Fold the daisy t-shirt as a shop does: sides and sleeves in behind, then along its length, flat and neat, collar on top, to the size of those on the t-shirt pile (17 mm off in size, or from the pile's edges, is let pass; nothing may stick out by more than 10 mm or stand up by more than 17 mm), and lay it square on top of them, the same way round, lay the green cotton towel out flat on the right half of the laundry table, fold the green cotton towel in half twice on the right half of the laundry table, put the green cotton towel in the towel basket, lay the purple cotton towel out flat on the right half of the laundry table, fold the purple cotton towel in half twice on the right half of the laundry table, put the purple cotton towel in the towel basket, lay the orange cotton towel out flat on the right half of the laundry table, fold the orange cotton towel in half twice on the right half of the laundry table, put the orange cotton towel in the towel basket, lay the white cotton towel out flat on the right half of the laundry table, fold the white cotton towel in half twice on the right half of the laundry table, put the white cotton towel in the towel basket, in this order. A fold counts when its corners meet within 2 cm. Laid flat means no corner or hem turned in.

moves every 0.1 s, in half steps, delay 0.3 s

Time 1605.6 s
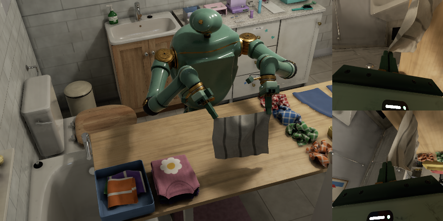C537 R535731534549563440537548580001e463750587 L590732536493569428496572570002e635732622

R479514483 L484514480
R476518480498502501500 L483518476498502501500
R479524485 L484526482498504501500
R488528493 L489530489
R494532500499500502500 L496532495499502498500
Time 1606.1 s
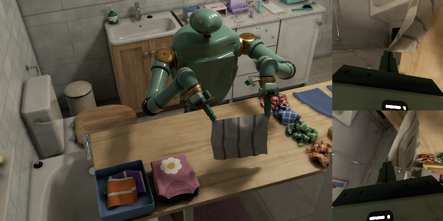C537 R532733532549563440536548580001e462752587 L589733533492570429497571570002e632733620

R497534503499500504500 L500534500499502498500
R499534511 L500532506500504500500
R502530516502500506500e498520509 L499528511
R502526522504500505500 L499522517502502501500
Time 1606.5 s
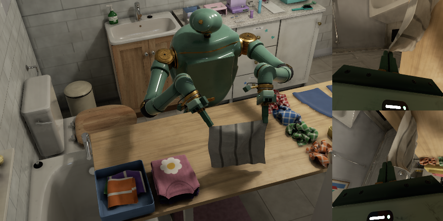C537 R529739530548562439537549579001e459756590 L586740530491569428498572570002e630736620

R501524527504500505500 L500520521504502501500
R501522533503500503500 L503520526502504499500
R502522537504500505500 L504520530502504499500
R501522539504500505500 L503522534
